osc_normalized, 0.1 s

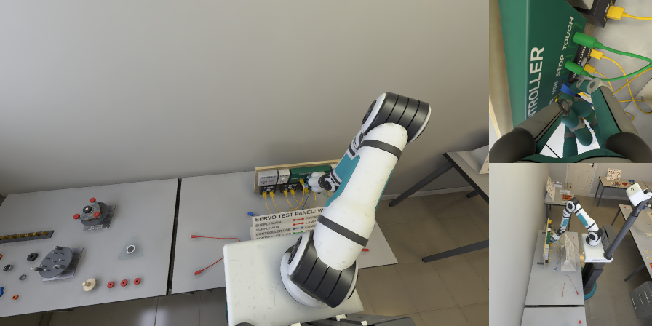R 492 -251 980, 51 2 -86, -68 62 -39, 22, tips 0 32 88, 13 -3 144, -6 -8 127, -9 12 145, 18 4 104. Base. Camera 13 174 1875, 59 -9 -80, -14 -99 0

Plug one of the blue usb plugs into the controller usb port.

[0.009, -0.001, -0.004, 0.000, 0.000, 0.000, 0.74, 0.000, 0.000, 0.000, 0.000, 0.000, 0.000, 0.000, 0.000, 0.000, 0.000, 0.000, 0.000, 0.000, 0.000, 0.000, 0.000, 0.000, 0.000]
